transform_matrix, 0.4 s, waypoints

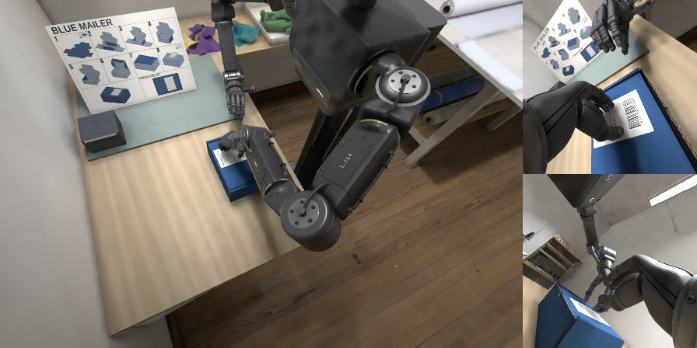R 267 -127 918, 26 86 -44, 13 42 90, 17, tips 13 25 105, 18 54 105, 3 54 105, -10 54 102, -23 56 92. L 332 -21 881, 0 2 -100, -28 96 2, 35, tips 13 -16 104, 18 -63 106, 3 -64 105, -10 -64 102, -23 -66 92. Base. Camera 514 427 1597, -28 -40 -87, -90 42 9
right matrix: -0.956 0.130 0.264 0.267 0.294 0.419 0.859 -0.127 0.001 0.899 -0.439 0.918; gripper: 0.017; thumb: 0.013 0.025 0.105; index: 0.018 0.054 0.105; middle: 0.003 0.054 0.105; ring: -0.010 0.054 0.102; little: -0.023 0.056 0.092
left matrix: -0.961 -0.277 -0.004 0.332 -0.277 0.961 0.018 -0.021 -0.001 0.019 -1.000 0.881; gripper: 0.035; thumb: 0.013 -0.016 0.104; index: 0.018 -0.063 0.106; middle: 0.003 -0.064 0.105; ring: -0.010 -0.064 0.102; little: -0.023 -0.066 0.092
base: 0.000 0.000 0.000

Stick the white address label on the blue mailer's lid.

right matrix: -0.956 0.130 0.264 0.268 0.294 0.419 0.859 -0.127 0.002 0.899 -0.439 0.918
left matrix: -0.961 -0.276 -0.005 0.328 -0.276 0.961 0.020 -0.020 -0.001 0.021 -1.000 0.865; thumb: 0.013 -0.016 0.105; little: -0.023 -0.065 0.092
